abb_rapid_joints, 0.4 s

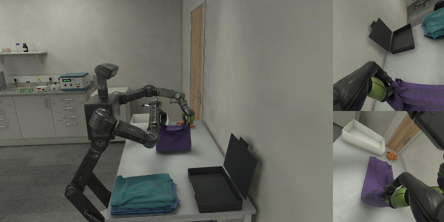R joints 62 -2 -58 103 51 -90 19, 383 154 247, 0 0 -100, 42 91 0, 1, tips 18 37 125, 21 53 127, 6 53 126, -12 47 121, -28 49 109. L joints 97 39 -98 76 110 -53 -23, 594 149 244, 0 1 -100, -56 83 0, 1, tips 17 -31 124, 21 -47 125, 3 -46 125, -13 -47 122, -28 -49 109. Torso joints 465. Base. Camera 383 -1456 852, 3 95 -30, 100 -4 -2
T_ROB_R: MoveAbsJ [61.9,-1.6,-58.2,103.4,50.5,-90.1,19.0], vmax, fine, tool0;
T_ROB_R: g_MoveTo 1.3;
T_ROB_R: Set_thumb [17.8,37.1,125.0];
T_ROB_R: Set_index [21.3,53.3,126.5];
T_ROB_R: Set_middle [6.2,53.5,125.9];
T_ROB_R: Set_ring [-12.2,47.1,121.4];
T_ROB_R: Set_little [-27.9,49.3,109.5];
T_ROB_L: MoveAbsJ [96.9,38.7,-98.0,76.4,109.5,-53.1,-23.5], vmax, fine, tool0;
T_ROB_L: g_MoveTo 0.8;
T_ROB_L: Set_thumb [16.6,-30.9,123.8];
T_ROB_L: Set_index [21.5,-47.4,124.7];
T_ROB_L: Set_middle [2.6,-45.8,124.7];
T_ROB_L: Set_ring [-12.9,-46.9,122.0];
T_ROB_L: Set_little [-28.0,-49.1,109.3];
Set_torso [465.1];
Set_base [0.0,0.0,0.0];

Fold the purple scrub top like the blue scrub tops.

T_ROB_R: MoveAbsJ [74.2,-5.4,-64.3,91.8,64.0,-80.6,13.8], vmax, fine, tool0;
T_ROB_R: g_MoveTo 0.0;
T_ROB_R: Set_thumb [20.2,76.9,102.5];
T_ROB_R: Set_index [18.4,26.8,113.1];
T_ROB_R: Set_middle [5.2,40.7,119.0];
T_ROB_R: Set_ring [-12.1,47.8,122.0];
T_ROB_R: Set_little [-27.8,49.2,109.5];
T_ROB_L: MoveAbsJ [96.9,41.3,-92.8,68.7,118.2,-64.8,-42.6], vmax, fine, tool0;
T_ROB_L: g_MoveTo 0.5;
T_ROB_L: Set_thumb [19.7,-67.9,106.4];
T_ROB_L: Set_index [18.0,-26.9,114.3];
T_ROB_L: Set_middle [5.4,-36.6,119.2];
T_ROB_L: Set_ring [-12.8,-47.4,122.0];
T_ROB_L: Set_little [-27.9,-49.3,109.3];
Set_base [0.1,-0.1,0.0];
